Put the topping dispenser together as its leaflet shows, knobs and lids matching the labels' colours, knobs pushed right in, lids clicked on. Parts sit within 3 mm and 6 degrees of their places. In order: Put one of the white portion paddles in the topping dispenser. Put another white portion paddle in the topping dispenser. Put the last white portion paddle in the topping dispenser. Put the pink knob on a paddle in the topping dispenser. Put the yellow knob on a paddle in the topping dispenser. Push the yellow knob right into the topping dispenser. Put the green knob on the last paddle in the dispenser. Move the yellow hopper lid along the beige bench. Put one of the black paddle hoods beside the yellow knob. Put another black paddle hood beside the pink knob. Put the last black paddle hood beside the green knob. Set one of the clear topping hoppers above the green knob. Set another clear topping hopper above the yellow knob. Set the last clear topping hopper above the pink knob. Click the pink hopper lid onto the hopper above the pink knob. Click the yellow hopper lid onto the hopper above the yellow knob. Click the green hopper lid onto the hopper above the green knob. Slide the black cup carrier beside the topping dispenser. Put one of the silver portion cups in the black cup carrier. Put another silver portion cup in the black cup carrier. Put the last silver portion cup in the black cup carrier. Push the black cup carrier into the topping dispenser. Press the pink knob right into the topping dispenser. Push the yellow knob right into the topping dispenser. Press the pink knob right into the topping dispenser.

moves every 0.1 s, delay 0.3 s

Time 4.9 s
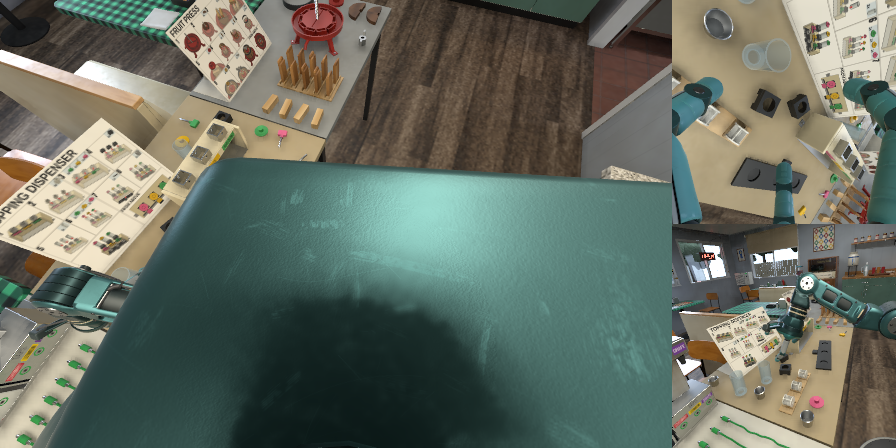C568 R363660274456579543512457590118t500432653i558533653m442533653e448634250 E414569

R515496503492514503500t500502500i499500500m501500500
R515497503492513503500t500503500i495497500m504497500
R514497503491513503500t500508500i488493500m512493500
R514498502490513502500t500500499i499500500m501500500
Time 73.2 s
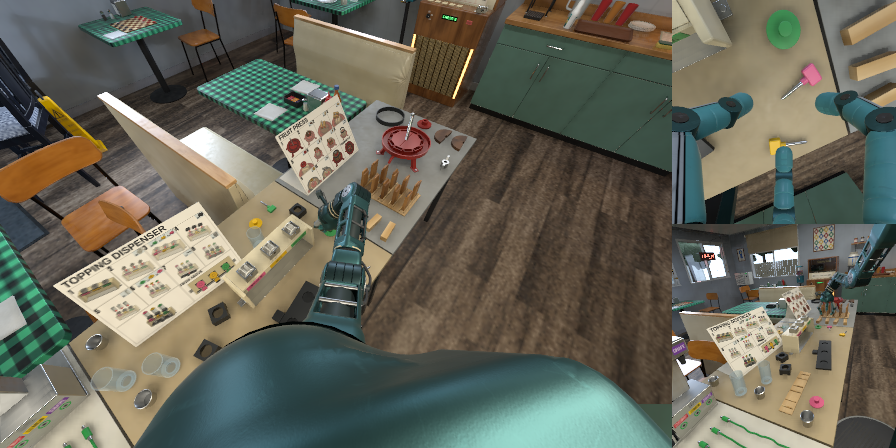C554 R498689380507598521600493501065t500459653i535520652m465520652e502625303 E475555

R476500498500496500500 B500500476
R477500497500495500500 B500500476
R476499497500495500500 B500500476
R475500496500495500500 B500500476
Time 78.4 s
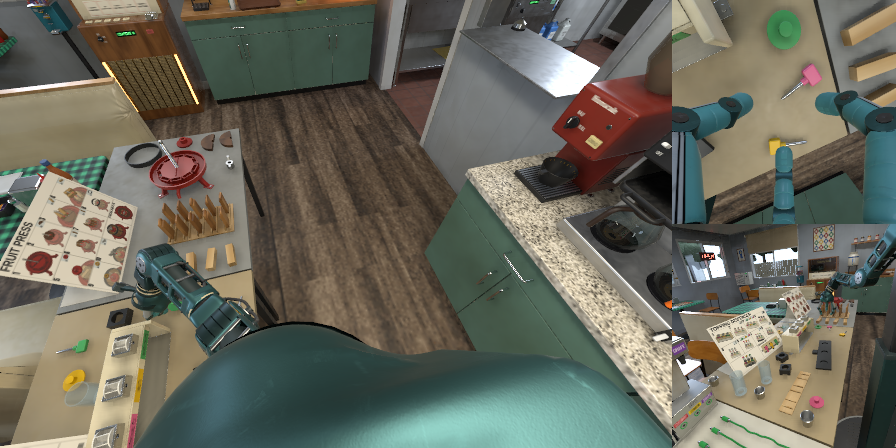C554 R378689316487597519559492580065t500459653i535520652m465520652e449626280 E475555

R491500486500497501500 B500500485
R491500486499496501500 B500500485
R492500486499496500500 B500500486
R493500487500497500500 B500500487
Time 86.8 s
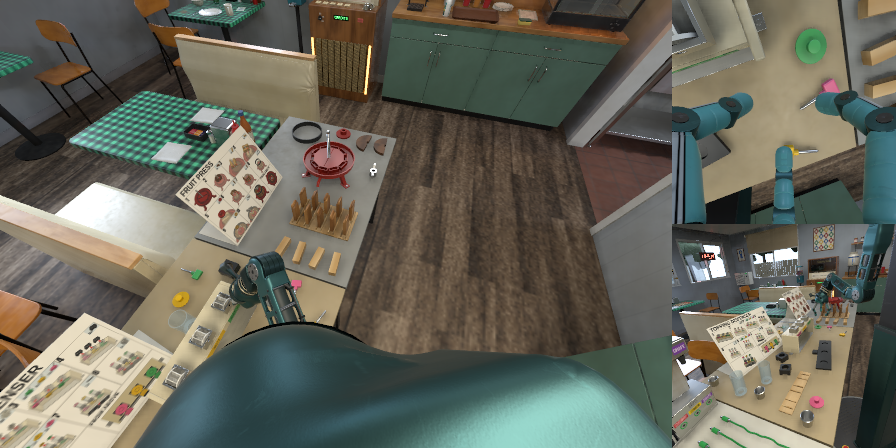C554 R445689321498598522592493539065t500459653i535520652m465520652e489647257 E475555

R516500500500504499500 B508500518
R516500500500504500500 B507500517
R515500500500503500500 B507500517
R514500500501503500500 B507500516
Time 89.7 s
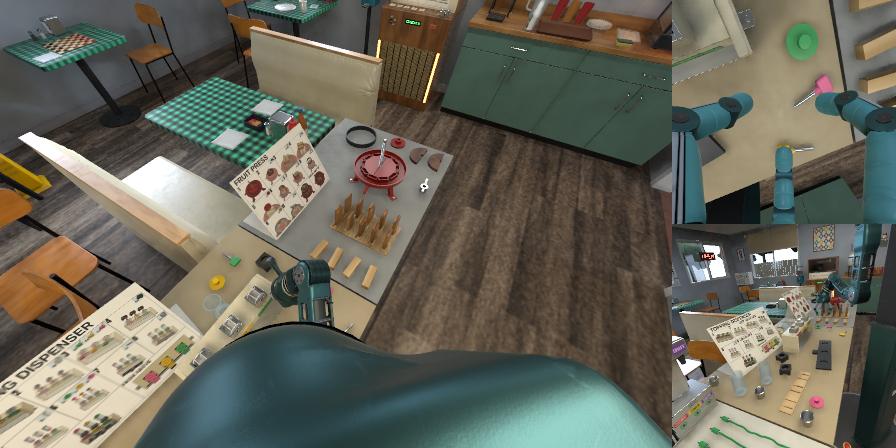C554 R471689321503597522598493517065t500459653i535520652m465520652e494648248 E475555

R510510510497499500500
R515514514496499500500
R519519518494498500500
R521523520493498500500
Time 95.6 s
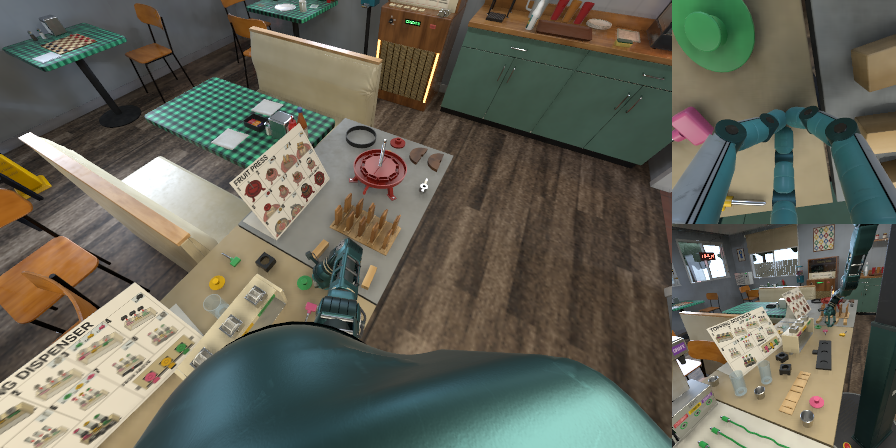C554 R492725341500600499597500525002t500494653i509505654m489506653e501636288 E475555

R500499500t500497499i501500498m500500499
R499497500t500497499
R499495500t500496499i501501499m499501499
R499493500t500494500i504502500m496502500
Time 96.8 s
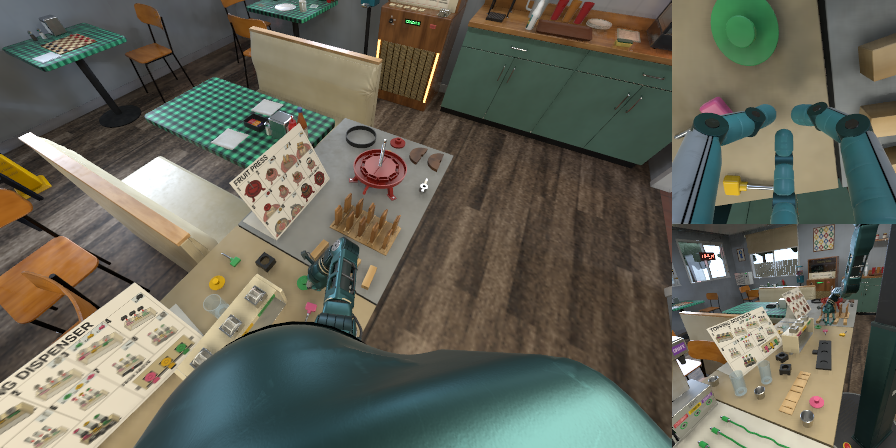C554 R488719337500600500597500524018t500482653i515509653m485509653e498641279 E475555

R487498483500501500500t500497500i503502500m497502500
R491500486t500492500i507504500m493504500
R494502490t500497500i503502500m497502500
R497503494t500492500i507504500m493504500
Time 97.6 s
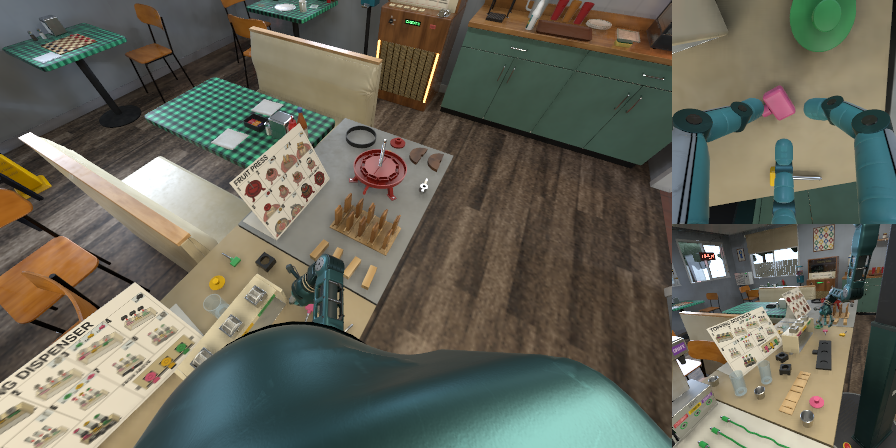C554 R478717324500600500598500522044t500469653i526515653m474515653e495646263 E475555

hold
R500503500
R500507500t500501500i499500500m501500500
R499511501
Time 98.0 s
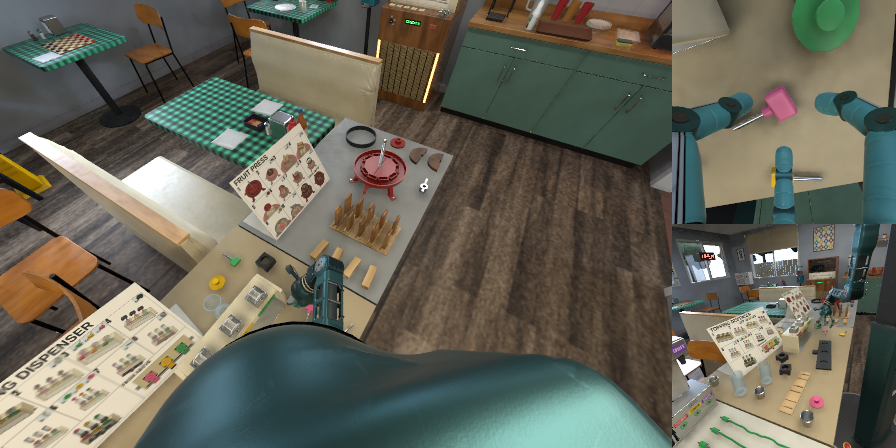C554 R478717324500600500598500522065t500459653i535520653m465520653e494646263 E475555

R499514501
R499514501500499500500t500501500m501499500
R500512501
R500508500
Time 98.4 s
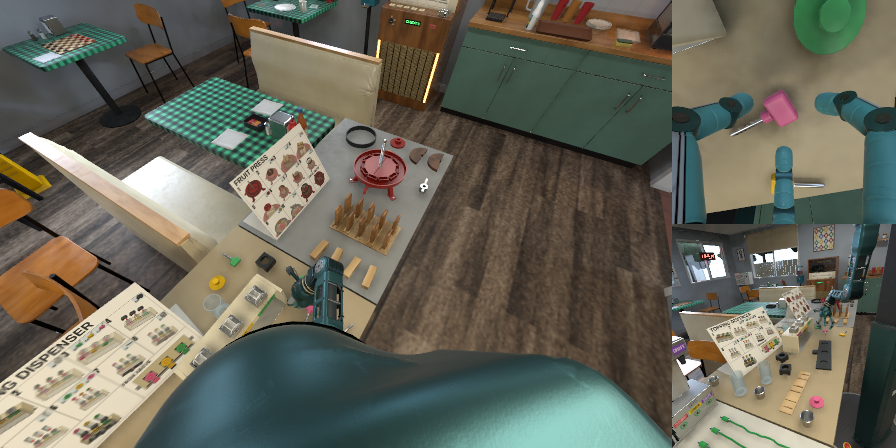C554 R478721324500600500598500522064t500460653i535520653m465520653e494646264 E475555

R500505500
R500503500
hold
hold
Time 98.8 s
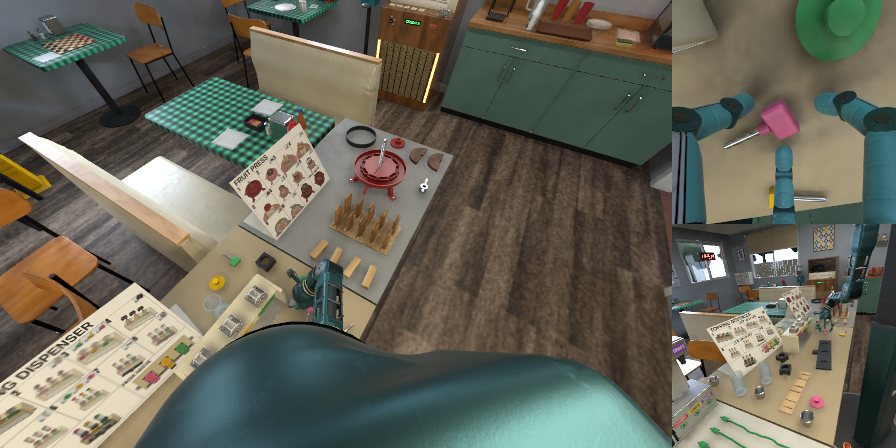C554 R478725324500600500597500522063t500461653i535520653m466520653e494645266 E475555

hold
Rt500506500i495497500m505497500
Rt500512500i490494500m510494500
Rt500512500i489494500m511494500
Rt500503499i496498499m504498499
Rt500506498i492496497m508495497
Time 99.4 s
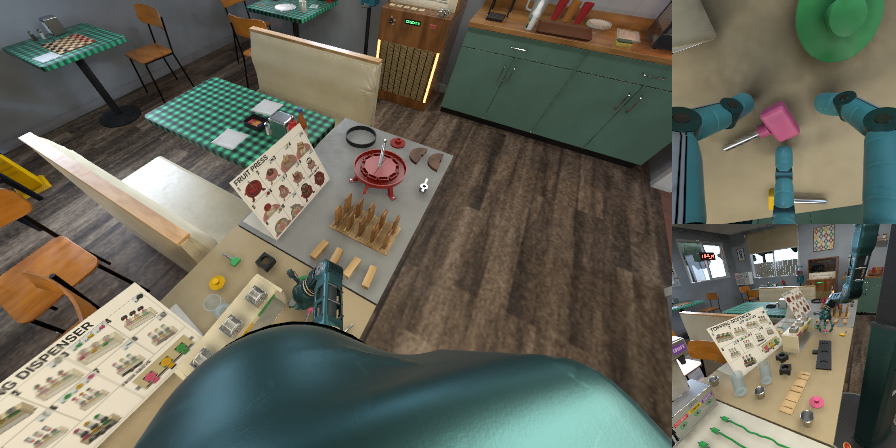C554 R478726324500600500597500522061t500462653i534520653m466519653e494645266 E475555

Rt500510496i489494495m513493494
Rt500512496i488493495m513492495
Rt500512496i491495497m513492495
hold
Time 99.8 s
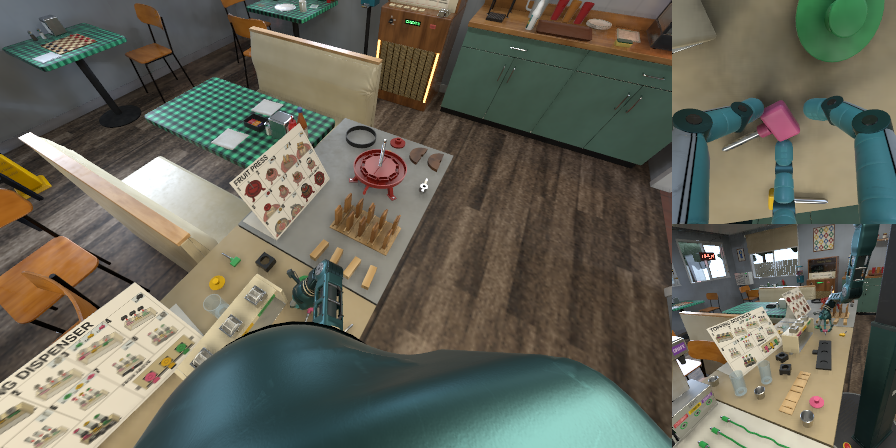C554 R478726324500600500597500522041t500471652i523514651m475515652e494645266 E475555

hold
R500497500m514492495
R500494499
R500490499500499500500
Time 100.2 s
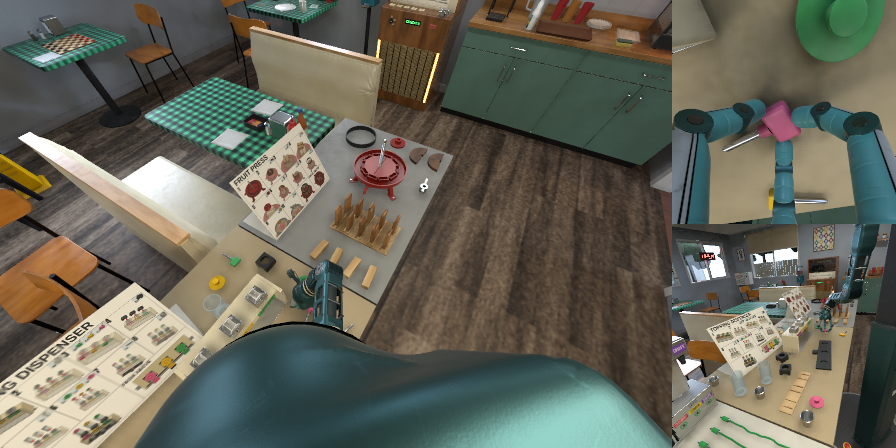C554 R478726324500600500597500522033t500472652i515508648m475515652e494645266 E475555

R500486498500498500500
R500482496500494500500
R500479494500490500500
R499479492500486500500
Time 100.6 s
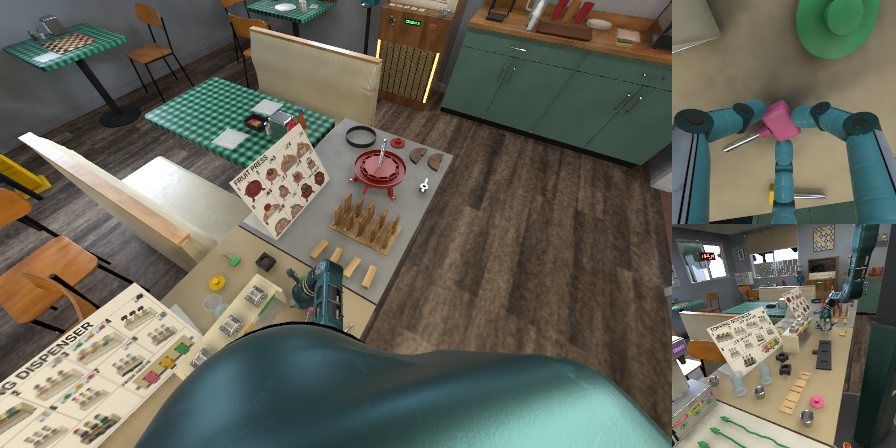C554 R478723324500600500597500523033t500472652i515508648m475514652e494645265 E475555

R498481491501484500500
R497485493504483501500
R497489495506483501500
R496493496507483501500
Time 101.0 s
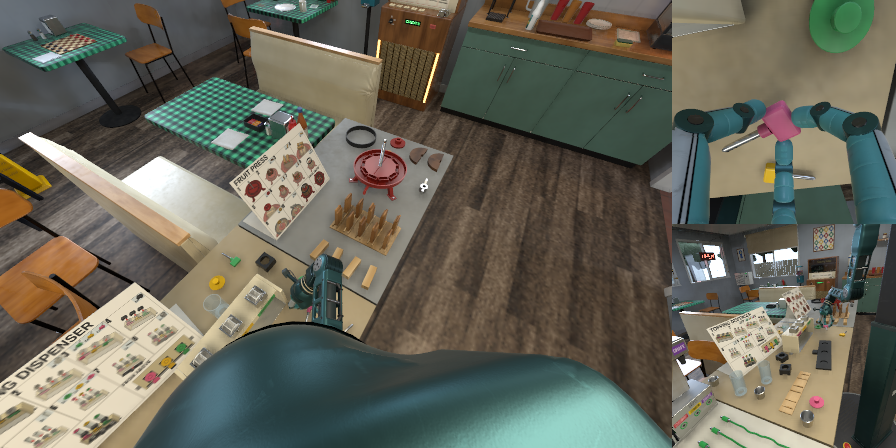C554 R477715322500600500593500536033t500472652i515508648m475514652e494646262 E475555

R495497497508484501500
R495498498509484501500m513491495
R496498498510484500500m513491495
R496498498510484499500m513491495
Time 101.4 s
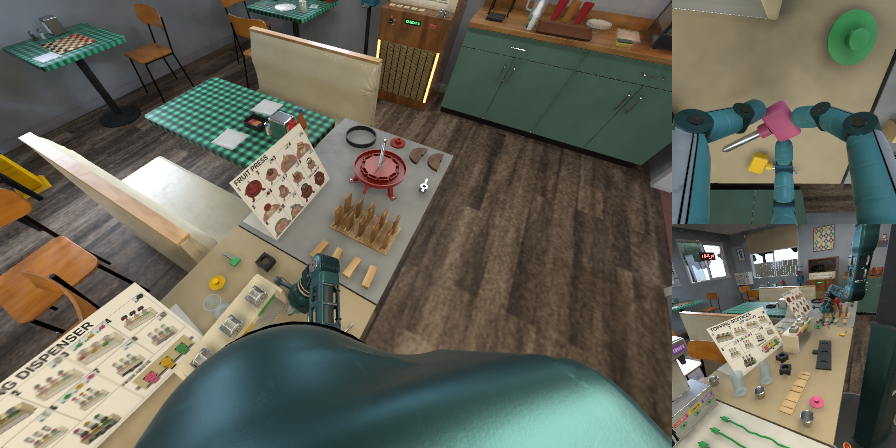C554 R476709319497599510579496561033t500472652i515508648m475514652e494647258 E475555

R495498498510485499500m513491495
R495498498509484499500m513491495
R495498497508484498500i497498498m513491494
R495498498508484497500m513491494
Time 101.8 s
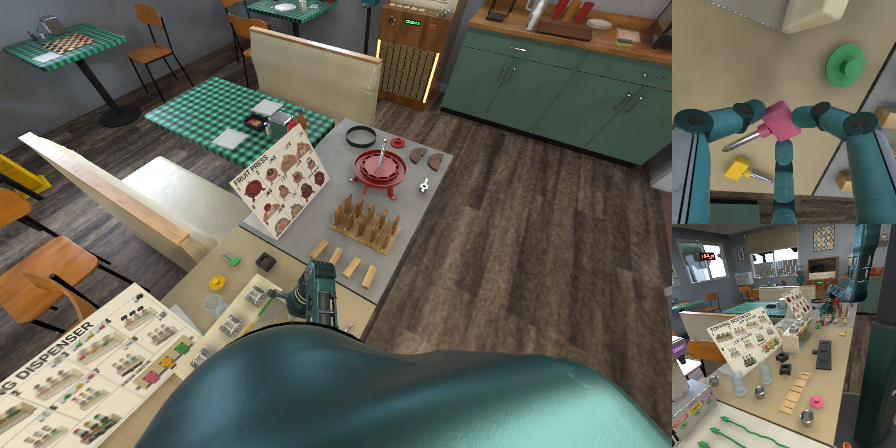C554 R474709319494597522565487575033t500472652i515508648m475514652e494647253 E475555

R494498498507483497500m513491494
R494499497506483496500t500510497i498498499m512491495
R494498497506483496500i498498499m512490495
R494498496507483496500i498498499m512490495
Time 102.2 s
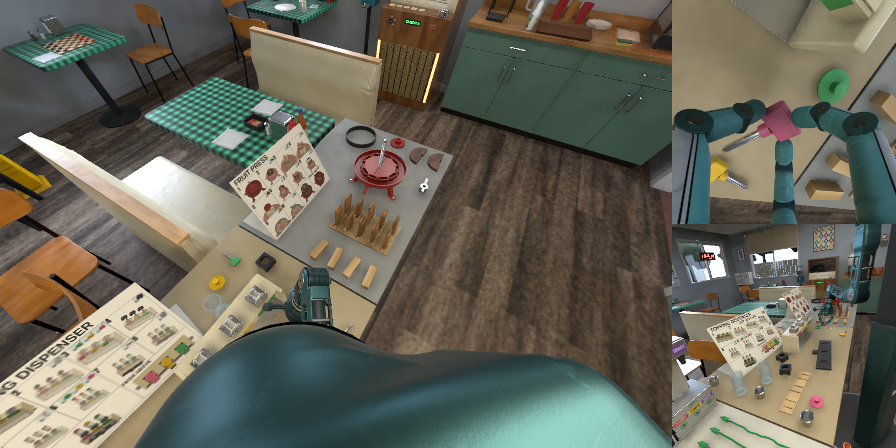C554 R471708318490594533545475586032t500472652i514508648m475514652e494648249 E475555

R493498496507484496500i498498499m512490495
R493498495506484495500t500511496i498498499m512490495
R493499495505483495500i498498499m512490495
R493499494504483495500i498498498m512490495
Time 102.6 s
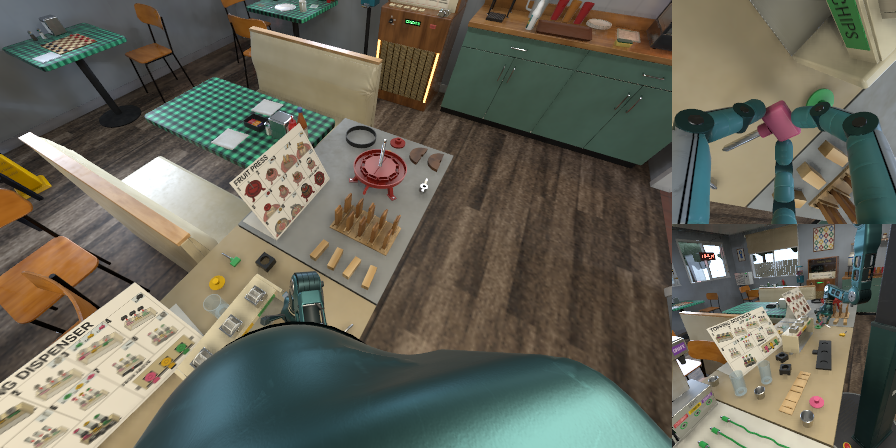C554 R469707317486591539520464591032t500472652i514508648m475514652e494648246 E475555

R492498494504484494500i497498498m512490494
R492498494504484494500m512490494
R492499494504483494500i498498499m512490495
R492499493504483494500i498498499m512490495
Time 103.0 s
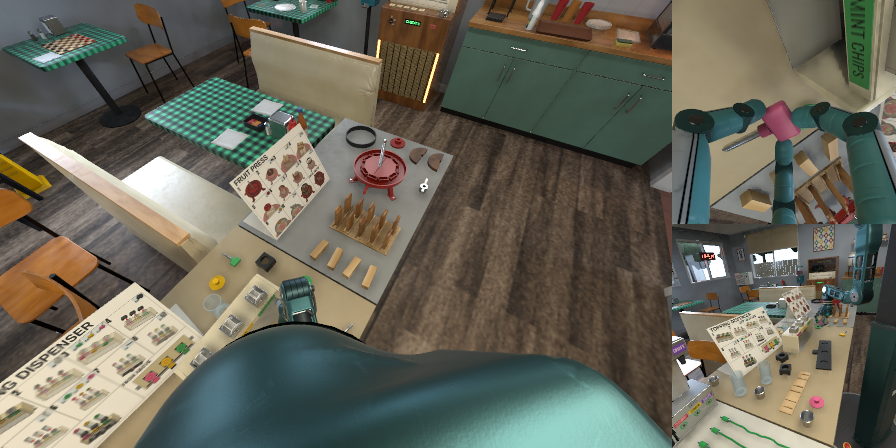C554 R465706314482589542491456589032t500472652i514508648m475514652e495648243 E475555

R493499493504483494500i498498499m511490495
R493498493504483494500i498497499m512490495
R493498493503483494500i498497499m512489495
R493498492503484494500i498497499m511489495
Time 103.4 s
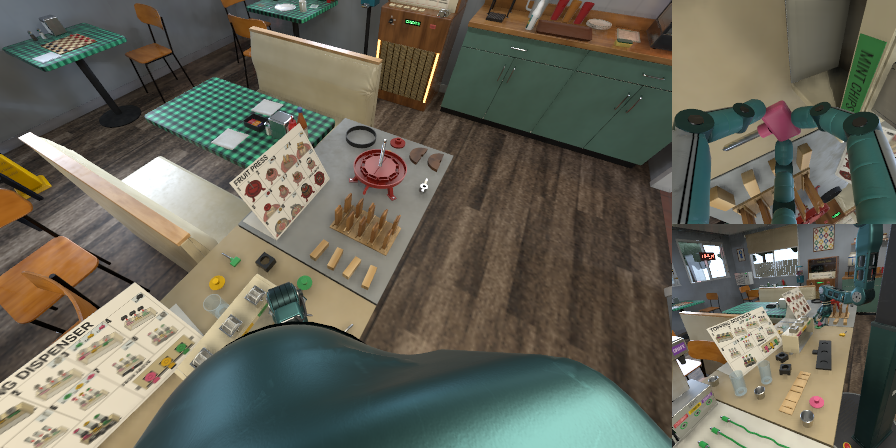C554 R462706312480588543468453582032t500472652i514508648m475514652e496647242 E475555

R494498491503485495500i498497499m511489495
R496499494501490497500i498497498m511489494
Ri498497498m511489494
Ri498497498m511489494
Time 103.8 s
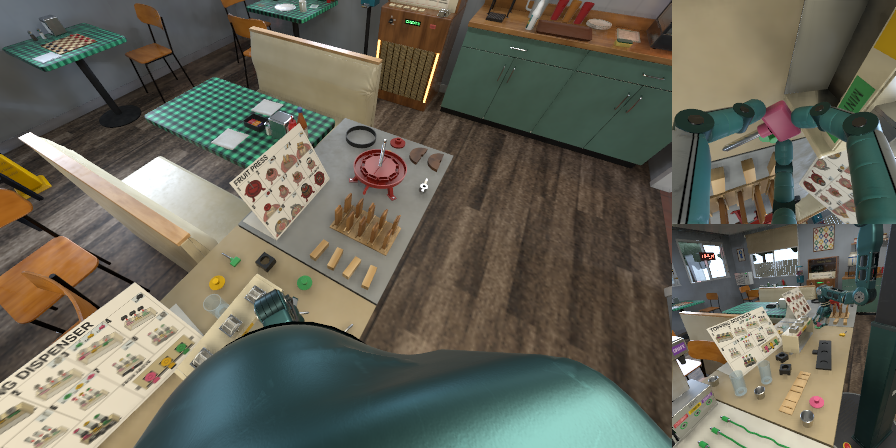C554 R459705309477588542444453569032t500472652i514508648m475514652e498647241 E475555

Ri498497499m511489495
R500500499501499499500i498497499m511489495
R497499496502493497500i498497499m511489495
R494498492502487496500i498497499m511489495
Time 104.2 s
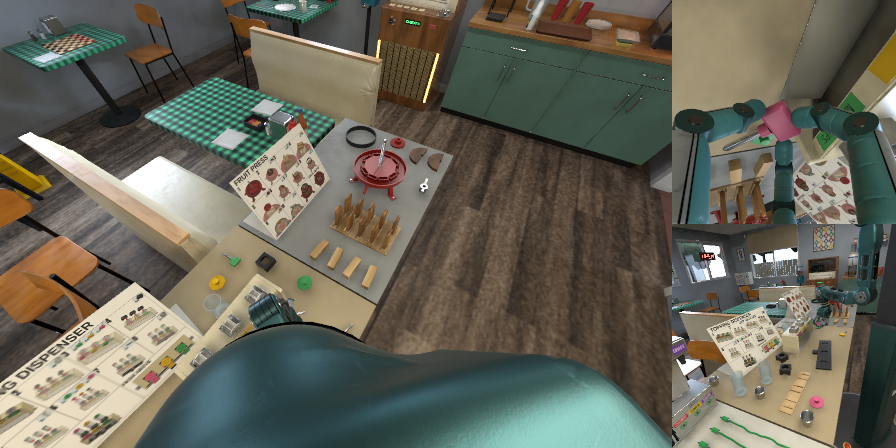C554 R458705307476588541437454563032t500472652i514508647m475514652e498647241 E475555

R492498490502484495500i498497499m511489495
R493498490503483494500i498497499m511489495
R493498490503483493500i498497498m511489495
R494498489502483494500i498497498m511489495
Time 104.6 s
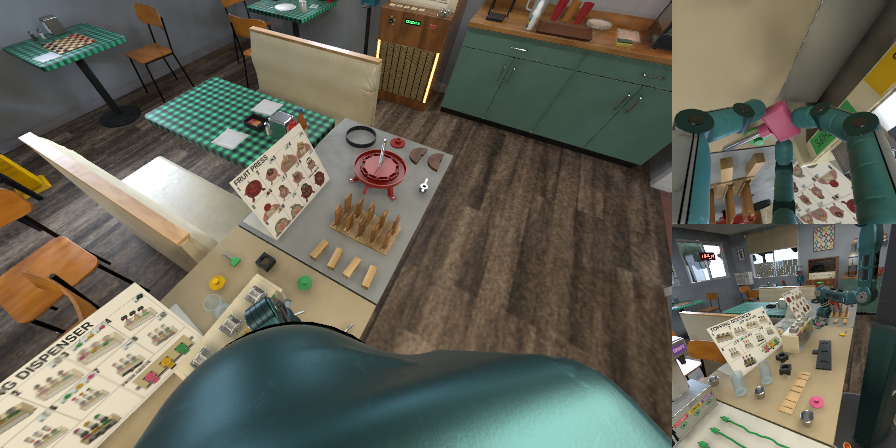C554 R456704305475588540430455555032t500472652i514508648m475514652e499647240 E475555

R494498489502483494500i498497498m511489495
R495499490502483494500i498497499m511489495
R496499489501483494500i498497499m511488495
R496499488501483494500i499497499m511488495
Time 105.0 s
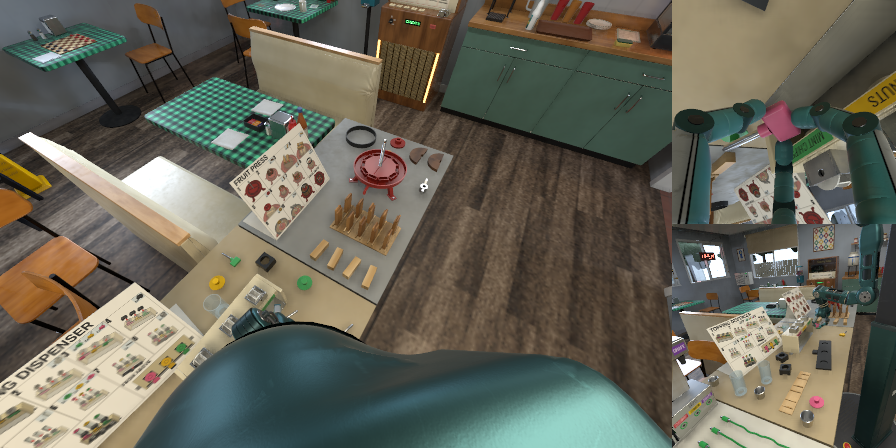C554 R453703301474589537414461534032t500472652i514508648m475514652e501647240 E475555

R496498487502483494500i498497499m511488495
R495498487502483495500i498497499m511488495
R494497485502482495500i498497499m511488495
R493497484501482495500i498497499m511488495
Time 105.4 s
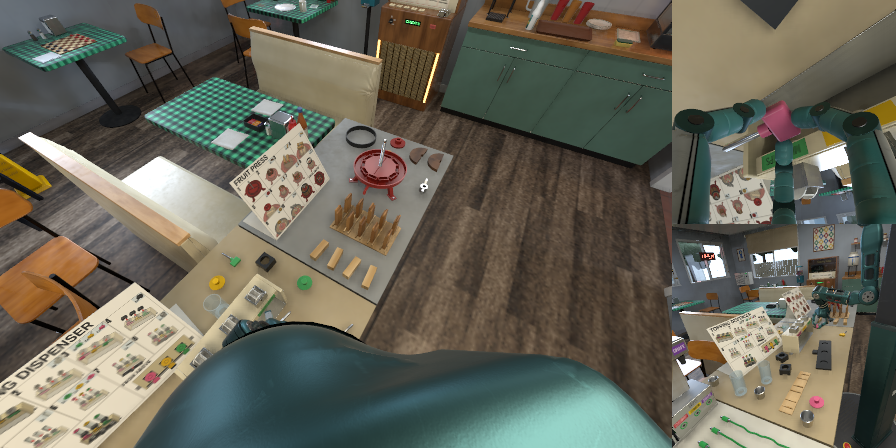C554 R451703296473591532406469509032t500472652i514508648m475514652e503647239 E475555

R493497484501483495500i499497499m511488495
R493496485501483496500i499497499m511488495
R493497484501482496500i499497499m511488495
R493498484501482496500i499497499m511488495
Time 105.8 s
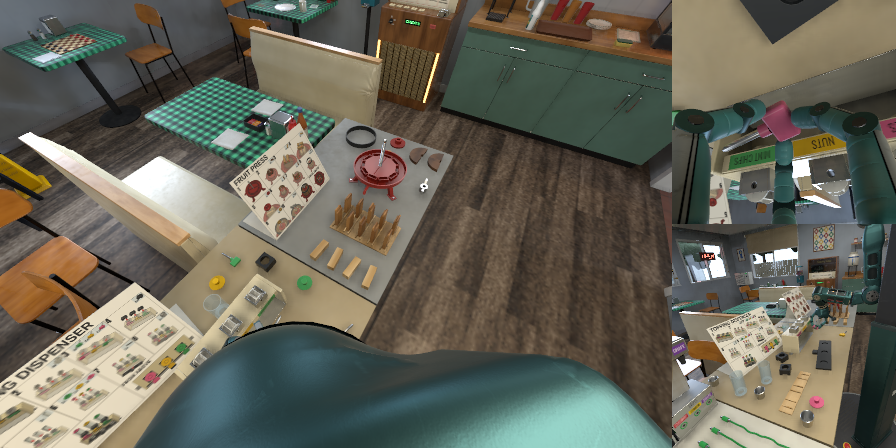C554 R449702288473592526405477480032t500472652i514508648m475514652e507646240 E475555

R494497484501482496500i499497499m511488495
R495495484501483496500i499497499m511488495
R495495484500483495500i499497499m511488495
R496495485500482494500i499497499m511488495
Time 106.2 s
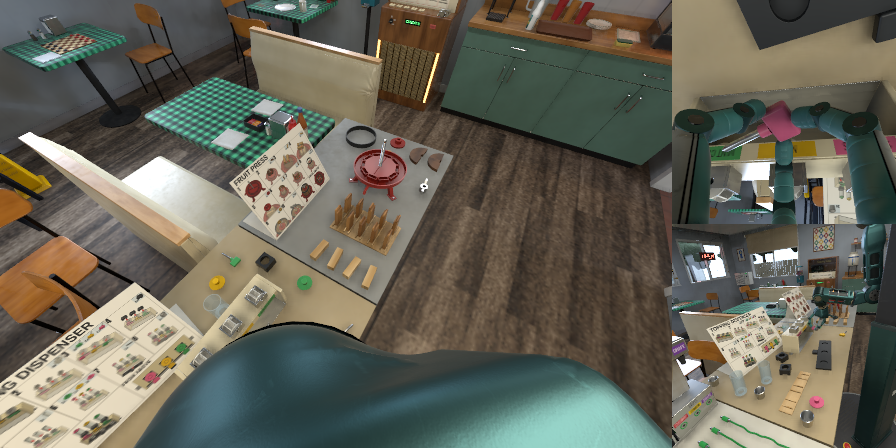C554 R446701281472594521412484455032t500472652i514508648m475514652e509646242 E475555

R496495486500482494500i499497499m511488495
R496496486500483494500i499497499m511488495
R495496486500483495500i499497498m510488494
R495496485500482495500i499497498m510488494
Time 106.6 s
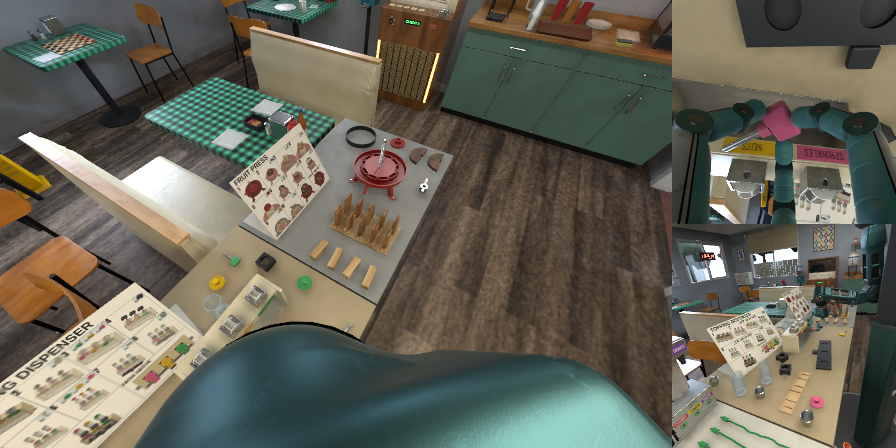C554 R444699275475596515424490436032t500472652i514508648m475514652e510646243 E475555

R496496486499482494500i499497499m510488495
R496496487499483494500i499497499m510488495
R495496489499483493500i499497499m510488495
R495495490499483493500i499497499m510488495
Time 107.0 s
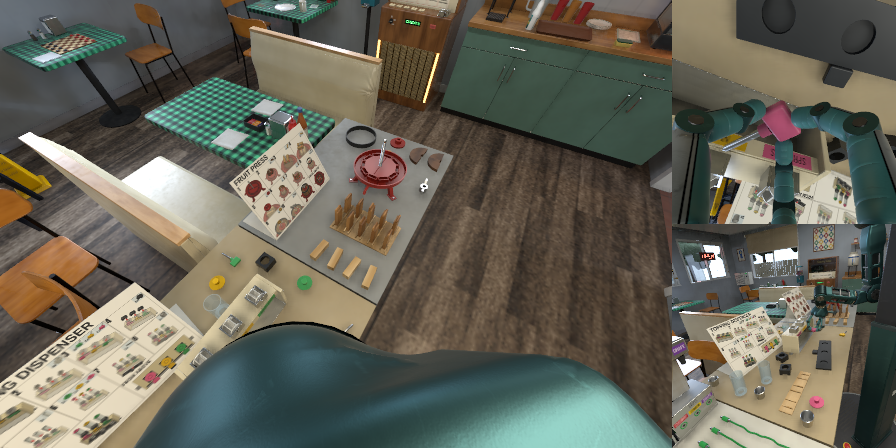C554 R442697268481598509445497416032t500472652i514508647m475514652e509646246 E475555

R495495491499483493500i499497499m510487495
R494496492499484493500i499497499m510487495
R492497494499485494500i499497499m510487495
R491497497499487495500i499497499m510487495
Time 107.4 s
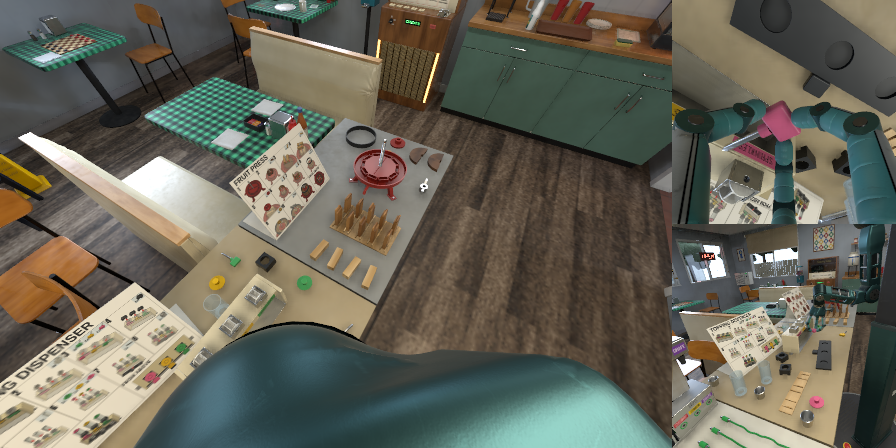C554 R441695264488599504465500406032t500472652i515508648m475514652e507647246 E475555

R491498499499489496500i499497499m510487495
R491499501500491497500i499497499m510487495
R493500502500494498500i499497499m510487495
R495499501500497499500i499497499m510487495
